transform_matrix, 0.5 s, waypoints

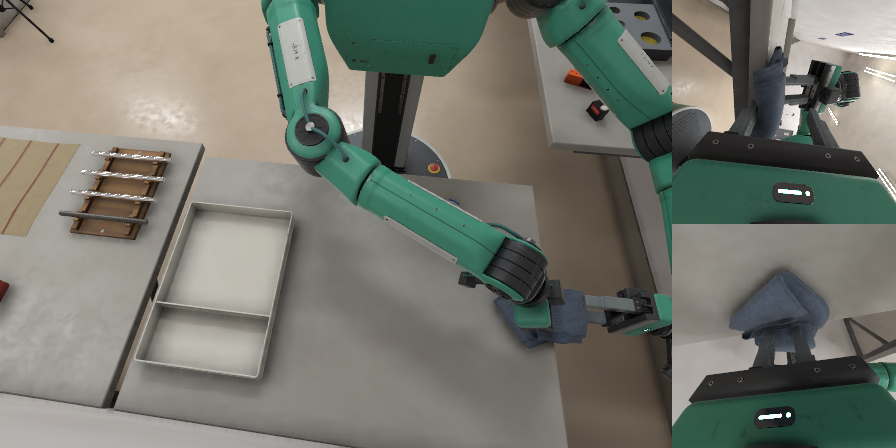R 636 316 828, 0 57 -82, -100 0 0, 25. L 624 375 835, 0 -100 -4, 0 -4 100, 70. Base. Camera 864 -13 1514, -46 -10 -88, -15 99 -3
right matrix: 0.004 -1.000 0.002 0.636 -0.819 -0.002 0.573 0.316 -0.573 -0.004 -0.819 0.828; gripper: 0.025
left matrix: 1.000 0.005 0.001 0.624 0.001 -0.039 -0.999 0.375 -0.004 0.999 -0.039 0.835; gripper: 0.070
base: 0.000 0.000 0.000

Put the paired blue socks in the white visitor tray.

right matrix: 0.004 -1.000 0.001 0.636 -0.819 -0.002 0.573 0.316 -0.573 -0.003 -0.819 0.827
left matrix: 1.000 0.005 0.002 0.625 0.002 -0.038 -0.999 0.364 -0.005 0.999 -0.038 0.835
